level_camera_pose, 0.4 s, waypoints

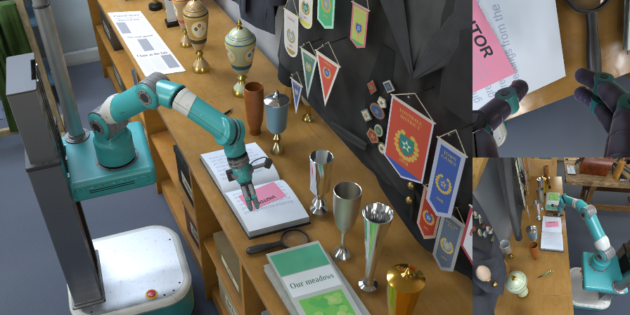R -16 1194 1255, 23 95 -22, 15 -26 -95, 39, tips 0 -27 122, 10 26 123, -10 27 123. Camera 2079, -3 63 77, 100 5 0
R496798564523595478515474405039t500500500i500500500m500500500

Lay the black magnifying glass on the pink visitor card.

R493806540557582509527491404039
